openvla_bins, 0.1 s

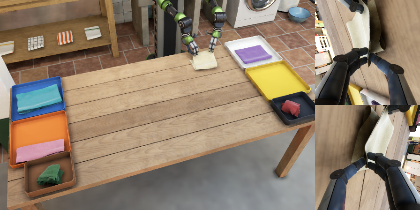R 273 -375 2153, 48 87 11, 42 -12 -90, 0, tips 0 -11 145, 12 7 148, -12 4 147. L 395 -402 2150, -27 96 4, 26 4 96, 0, tips 0 9 145, 12 -6 147, -12 -4 147. Base. Camera 1393, 0 -67 -74

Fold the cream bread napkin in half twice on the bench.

128 130 132 128 128 128 1 128 128 128 128 128 128 128 128 128 127 129 130 128 128 128 0 128 128 128 128 128 128 128 128 128 128 128 128
